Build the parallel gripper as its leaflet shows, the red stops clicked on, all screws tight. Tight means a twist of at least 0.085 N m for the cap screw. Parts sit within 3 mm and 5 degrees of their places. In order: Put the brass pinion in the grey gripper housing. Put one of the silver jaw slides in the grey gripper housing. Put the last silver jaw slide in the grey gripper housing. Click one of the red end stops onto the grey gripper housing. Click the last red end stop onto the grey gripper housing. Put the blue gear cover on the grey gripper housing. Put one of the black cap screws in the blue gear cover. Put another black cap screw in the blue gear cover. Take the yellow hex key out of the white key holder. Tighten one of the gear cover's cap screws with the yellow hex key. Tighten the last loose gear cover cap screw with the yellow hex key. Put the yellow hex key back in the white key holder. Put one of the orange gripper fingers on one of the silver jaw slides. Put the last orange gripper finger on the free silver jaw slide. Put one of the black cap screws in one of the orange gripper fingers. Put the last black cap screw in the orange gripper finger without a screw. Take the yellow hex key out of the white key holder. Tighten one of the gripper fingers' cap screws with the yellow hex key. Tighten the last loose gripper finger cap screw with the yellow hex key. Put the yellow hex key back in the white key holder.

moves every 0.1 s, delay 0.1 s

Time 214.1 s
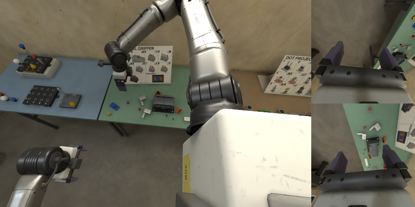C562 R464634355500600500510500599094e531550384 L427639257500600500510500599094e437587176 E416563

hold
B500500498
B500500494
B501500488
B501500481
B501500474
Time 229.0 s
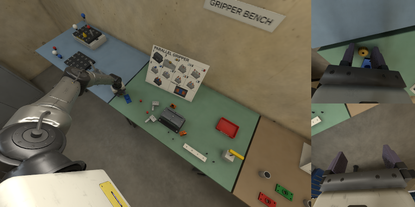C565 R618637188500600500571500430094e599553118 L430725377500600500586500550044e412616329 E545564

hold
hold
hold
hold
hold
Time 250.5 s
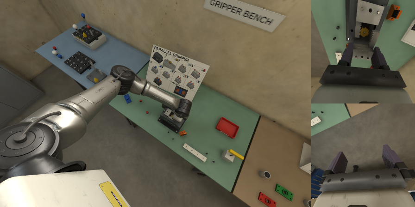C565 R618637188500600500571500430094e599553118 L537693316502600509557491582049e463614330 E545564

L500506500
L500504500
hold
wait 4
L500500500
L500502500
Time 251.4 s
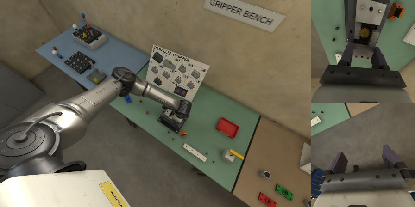C565 R618637188500600500571500430094e599553118 L537696316502600509558491581049e464615329 E545564

L500503500500499500500
L500504500
L500503499
L499502498
L499501498499500501500
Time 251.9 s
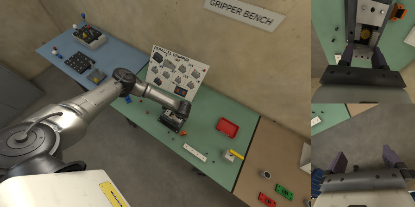C565 R618637188500600500571500430094e599553118 L537697316502600509557492582049e464616328 E545564

L499503500497500502500
L500504500495500502500
L500505500495500502500
L500505501495500501500
L500506501
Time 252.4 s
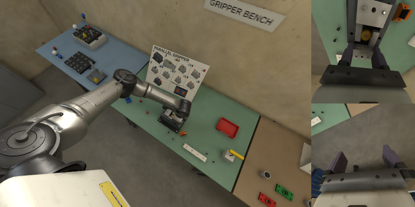C564 R618637188500600500571500430094e599553118 L537699315499600503557499582049e465617327 E545564

L500505501498500499500
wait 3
L500500500500500500514
L500500500500500500509
hold
hold
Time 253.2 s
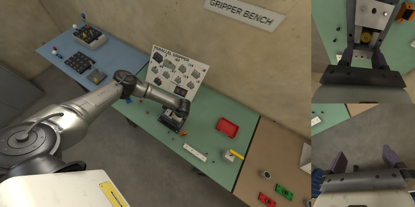C565 R618637188500600500571500430094e599553118 L537701316500600500557500582049e465618327 E545564

hold
hold
hold
hold
hold
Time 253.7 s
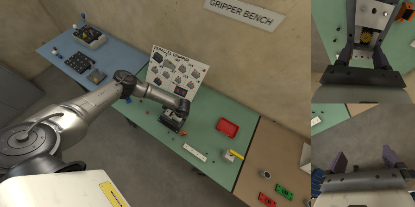C565 R618637188500600500571500430094e599553118 L537701316500600500557500582058e465618327 E545564

hold
L499492500
L497483501500500500478e496488509
L490476505
L480475509
L464484515
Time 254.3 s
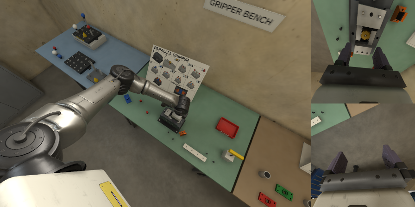C564 R618637188500600500571500430094e599553118 L535695316500600500557500582058e462614330 E545564

L452495520
L444503522
L442508523
L441517524
L441526524
